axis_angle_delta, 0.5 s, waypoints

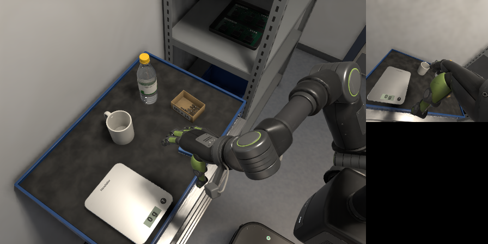R 432 130 277, 17 21 -96, 94 -34 9, 83, tips 16 -11 108, 25 111 104, 7 112 109, -12 113 104, -32 106 84. Camera 286 380 912, 27 -46 -85, -84 -54 2

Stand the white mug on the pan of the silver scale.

position: 11.6 -3.3 -5.0; rotation: 0.54 -0.32 -0.78 19.2; thumb: 0.0 -0.1 0.0; index: 0.0 0.0 0.0; middle: 0.0 0.0 0.0; ring: 0.0 0.0 0.0; little: 0.0 0.1 -0.1
